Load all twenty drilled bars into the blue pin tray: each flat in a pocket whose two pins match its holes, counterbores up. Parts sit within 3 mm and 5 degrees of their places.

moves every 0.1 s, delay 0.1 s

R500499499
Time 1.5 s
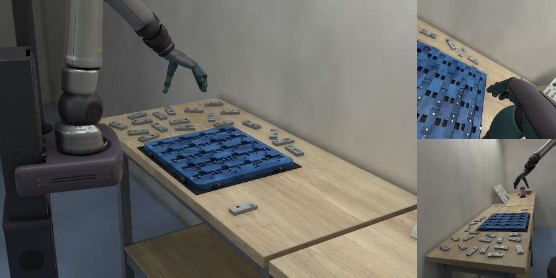C521 R480625694500600500596500527096t515488623i521606624m504606625r487607622l472604602e428524614

B500502500
B500508500
R499500499 B500517500
B501527500
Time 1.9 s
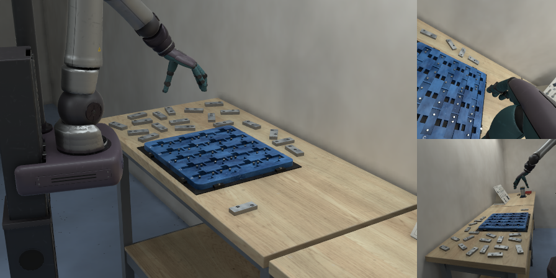C521 R480624696500600500596500527096t515488623i521606624m504606625r487607622l472604602e427524616

B501536500
B501544500
B501550499
B502556499
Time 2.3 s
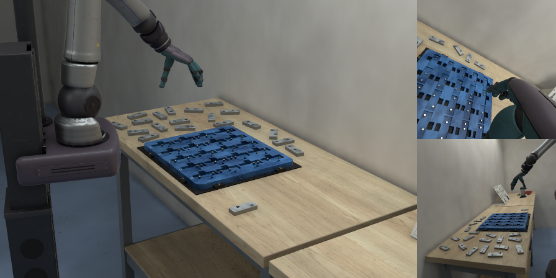C521 R476625711500600500596500527096t515488623i521606624m504606625r487607622l472604602e424524629

B502561499
B502565500
B502568500
B502571500
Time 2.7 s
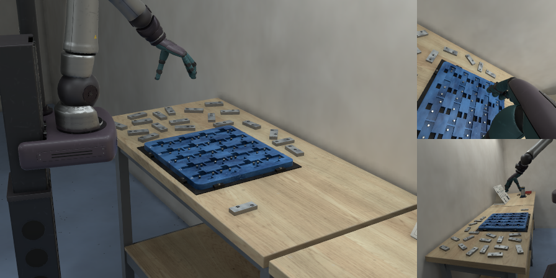C521 R469625739500600500596500527096t515488623i521606624m504606625r487607622l472604602e416524660

B502572499
B501571499
B501569499
B501567500
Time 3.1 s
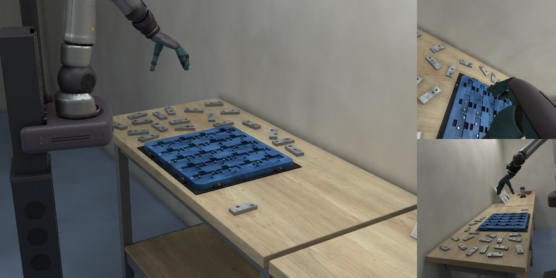C521 R462625768500600500596500527096t515488623i521606624m504606625r487607622l472604602e409524688

B502563500
B502558500
B502552499
B501546499
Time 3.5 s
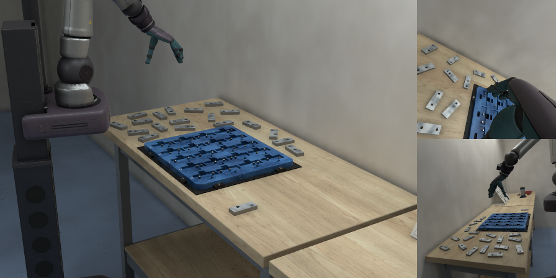C521 R456625792500600500596500526096t515488623i521606624m504606625r487607622l472604602e403524712

B501538500
B501530500
B501522500
B500513500
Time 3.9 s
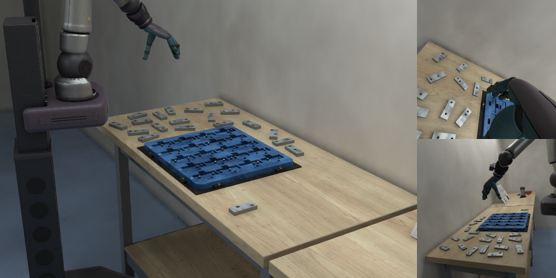C521 R453625804500600500596500526096t515488623i521606624m504606625r487607622l472604602e400524725

hold
hold
hold
hold
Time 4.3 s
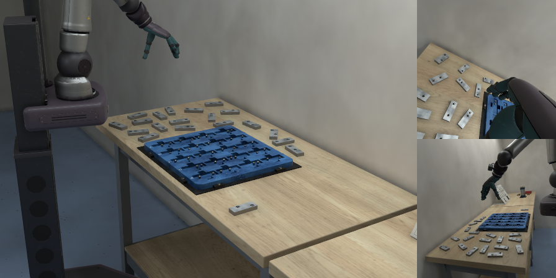C521 R453625805500600500596500526096t515488623i521606624m504606625r487607622l472604602e400524726

hold
hold
R500499498i498500500m500487500r500495501
Ri496500500m500461491r500472499l501485506
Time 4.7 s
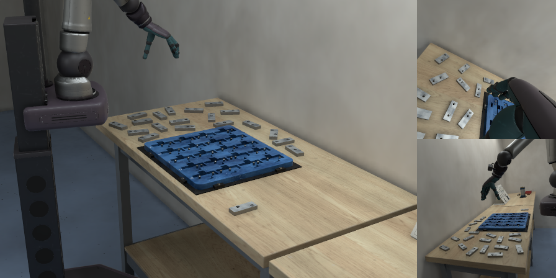C521 R453625806500600500596500526096t515488623i521606624m504603625r487606622l472604602e400524726

Ri495500500m501444468r501440477l505454502
Rm502454454r502442452l507437477
Ri498500500m502477460r505467448l506453454
Rm501494479r503492468l504482458
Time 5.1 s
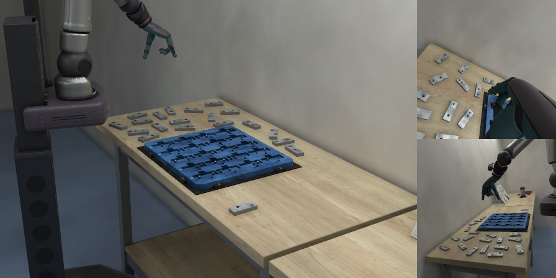C521 R453625805500600500596500526072t515488623i516604624m505546587r490542587l477546594e400524726

Rr500500488l500499479
Rl501500496
R499502500t500509501i500491501l501500497
R498509503500499500500t500512501i500489501l501501498
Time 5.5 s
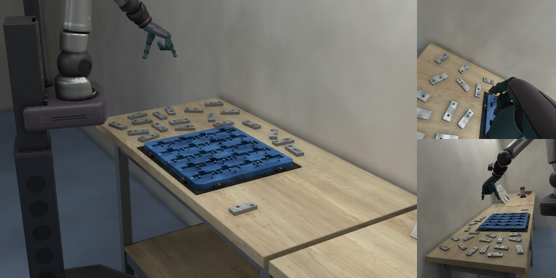C521 R453625805500600500596500526071t515488623i515605624m506543575r490540567l479538562e400524726

R497520508500497500500t500514501i500486501
R496534514500495500500t500512500i500487500
R495548521501493500500t500513500i500487500
R494559526501492500500t500504500i500496500
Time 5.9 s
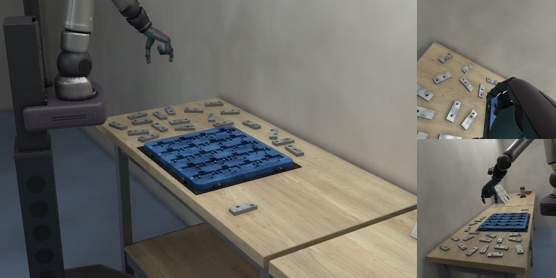C521 R452633809500600500595500530042t515507624i516585625m506543575r490540566l479539560e405526732

R493567529501491500500t501518499i501484499m500500498r500500498l500500498
R493570530500491500500t500501500i500498500m500500499r500500499l500500499
R492572531500490500500t501518498i501481498m500500498r500500498l500500499
R492572531500490500500t499496500i499505500m500500501r500500501l500500501
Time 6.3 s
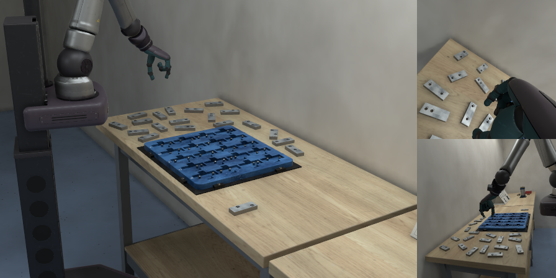C521 R450651818500600500593500538029t516516624i516576625m506544573r490540565l479539559e412531745

R492570531501490500500
R493564528501491500500e517543555
R494554524501492499500e515539545
R495541517501494499500e511531532
